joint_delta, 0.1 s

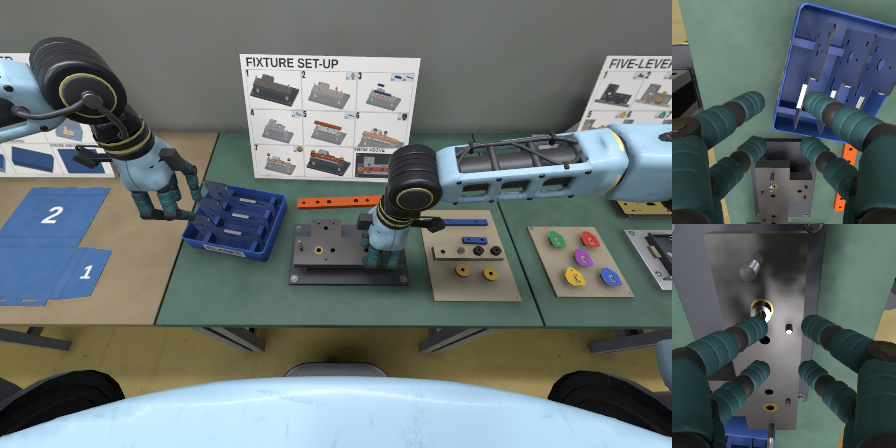R joints 94 40 -108 123 83 -69 -96, 362 -76 96, 1 11 -99, -100 0 -2, 22, tips 18 -18 130, 19 19 131, -19 19 131, -19 -19 131. L joints 127 68 -124 122 -79 83 49, 400 271 201, 0 0 -100, 100 0 0, 25, tips 19 21 131, 19 -21 131, -19 -21 131, -19 20 131. Torso joints 710. Base. Head 0 58. Camera 120 1 588, 53 0 -85, 0 -100 0

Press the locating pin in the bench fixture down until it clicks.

R497501499496506503494501t500499501i500500500m500500500r500500500 L500499501499501500500499t500500500i500500500m500500500r500501500 B500500500
